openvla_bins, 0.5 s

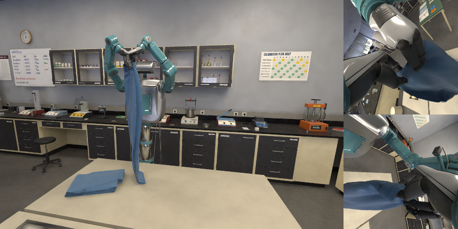R -303 -345 1180, 20 97 -12, 89 -13 44, 1, tips 15 36 125, 22 52 126, 5 53 127. L -277 -338 1126, 2 100 -2, 89 -1 46, 1, tips 13 -33 124, 23 -49 125, 8 -51 127. Base. Camera 778, 1 -98 -18

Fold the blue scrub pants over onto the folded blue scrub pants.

137 121 131 128 135 130 0 128 128 128 128 128 128 128 128 128 135 121 129 128 136 129 0 128 128 128 128 128 128 128 128 128 128 128 128
